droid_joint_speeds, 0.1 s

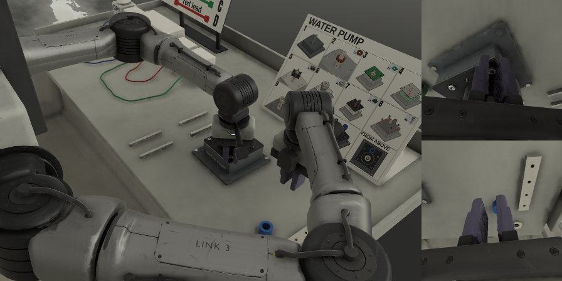R joints 84 49 -83 104 87 -93 47, 520 -250 109, 0 0 -100, 13 -99 0, 15. L joints 87 5 -95 86 87 -85 -49, 495 -78 63, -1 1 -100, -77 64 1, 11. Torso joints 575. Base. Camera 31 -610 687, 47 62 -64, 80 -59 1

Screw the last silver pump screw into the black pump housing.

[0.02, 0.00, 0.01, 0.00, 0.02, -0.02, 0.00, 0.84, 0.01, -0.08, 0.00, -0.02, 0.01, 0.00, 0.07, 0.84, -0.013, 0.000, 0.000, 0.00]
